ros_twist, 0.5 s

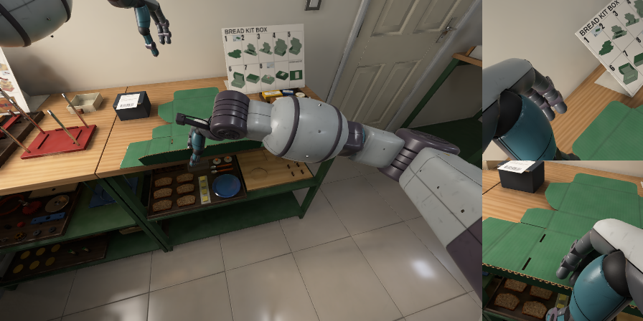R 682 35 897, -3 42 -91, 100 -2 -4, 44, tips 21 26 153, 30 90 155, 6 90 155. L 992 85 1136, 12 -12 -99, -90 40 -16, 63, tips 22 -16 153, 30 -100 155, 6 -100 155. Base. Camera 233 -19 1319, 67 -16 -73, -23 -97 0

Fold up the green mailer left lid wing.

right_twist: {linear: {x: 0.012, y: -0.022, z: -0.011}, angular: {x: -0.21, y: 0.00, z: 0.02}}
right_gripper: {position: 0.055}
right_thumb: {thumb_x: 0.000, thumb_y: -0.007, thumb_z: 0.000}
right_index: {index_x: 0.000, index_y: 0.008, index_z: 0.000}
right_middle: {middle_x: 0.000, middle_y: 0.009, middle_z: 0.000}
left_twist: {linear: {x: -0.022, y: 0.032, z: -0.043}, angular: {x: -0.35, y: 0.22, z: 0.51}}
left_gripper: {position: 0.073}
left_thumb: {thumb_x: 0.000, thumb_y: 0.005, thumb_z: 0.000}
left_index: {index_x: 0.000, index_y: -0.006, index_z: 0.000}
left_middle: {middle_x: 0.000, middle_y: -0.005, middle_z: 0.000}
cmd_vel: {linear: {x: 0.000, y: 0.000}, angular: {z: 0.000}}
